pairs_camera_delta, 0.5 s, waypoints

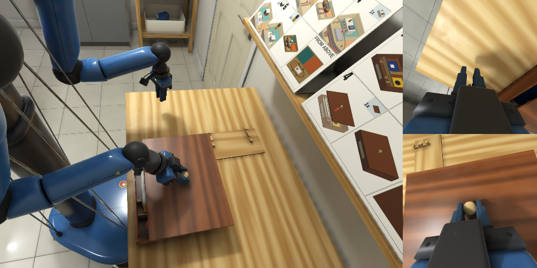R -62 144 783, 52 39 76, 23 79 -57, 29. L -181 -168 1014, -13 60 79, 61 68 -41, 18. Base. Camera 1619, 13 -60 -79

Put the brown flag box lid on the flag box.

R: position x=-44 y=-9 z=-2 rotation rx=+0.2 ry=-0.5 rz=-0.4 grip=-29 | L: position x=+0 y=+0 z=+0 | base forward=+0 left=+0 turn_left=+0.0
